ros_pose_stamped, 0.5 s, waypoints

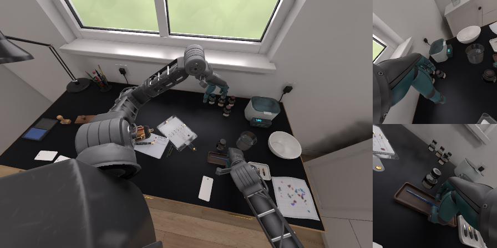R 441 184 19, 3 4 -100, 55 83 5, 10, tips 18 28 106, 18 63 108, 7 44 65, -10 42 57. L 439 436 222, 1 0 -100, -100 -2 -1, 83, tips 15 1 125, 21 -97 126, 4 -97 125, -12 -95 122. Base. Camera 181 67 653, 16 52 -84, 95 -30 0
right_pose: {position: {x: 0.4408, y: 0.1842, z: 0.0188}, orientation: {x: 0.288, y: 0.957, z: 0.023, w: 0.007}}
right_gripper: {position: 0.0104}
right_thumb: {thumb_x: 0.0177, thumb_y: 0.0284, thumb_z: 0.1062}
right_index: {index_x: 0.0182, index_y: 0.0633, index_z: 0.1079}
right_middle: {middle_x: 0.0066, middle_y: 0.0443, middle_z: 0.0650}
right_ring: {ring_x: -0.0099, ring_y: 0.0418, ring_z: 0.0573}
left_pose: {position: {x: 0.4394, y: 0.4363, z: 0.2218}, orientation: {x: -0.714, y: 0.700, z: -0.005, w: 0.003}}
left_gripper: {position: 0.0830}
left_thumb: {thumb_x: 0.0152, thumb_y: 0.0009, thumb_z: 0.1249}
left_index: {index_x: 0.0211, index_y: -0.0968, index_z: 0.1258}
left_middle: {middle_x: 0.0041, middle_y: -0.0973, middle_z: 0.1255}
left_ring: {ring_x: -0.0124, ring_y: -0.0952, ring_z: 0.1216}
base: {forward: 0.0000, left: 0.0000, turn_left: 0.000}

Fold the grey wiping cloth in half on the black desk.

right_pose: {position: {x: 0.4555, y: 0.1653, z: 0.0820}, orientation: {x: 0.288, y: 0.957, z: 0.023, w: 0.007}}
right_gripper: {position: 0.0102}
right_thumb: {thumb_x: 0.0178, thumb_y: 0.0292, thumb_z: 0.1063}
right_index: {index_x: 0.0175, index_y: 0.0647, index_z: 0.1072}
right_middle: {middle_x: 0.0066, middle_y: 0.0437, middle_z: 0.0737}
right_ring: {ring_x: -0.0099, ring_y: 0.0406, ring_z: 0.0646}
left_pose: {position: {x: 0.4640, y: 0.3289, z: 0.2087}, orientation: {x: -0.753, y: 0.656, z: -0.044, w: 0.008}}
left_gripper: {position: 0.0798}
left_thumb: {thumb_x: 0.0152, thumb_y: 0.0005, thumb_z: 0.1246}
left_index: {index_x: 0.0210, index_y: -0.0941, index_z: 0.1252}
left_middle: {middle_x: 0.0041, middle_y: -0.0938, middle_z: 0.1254}
left_ring: {ring_x: -0.0125, ring_y: -0.0949, ring_z: 0.1217}
base: {forward: -0.0001, left: 0.0000, turn_left: 0.000}
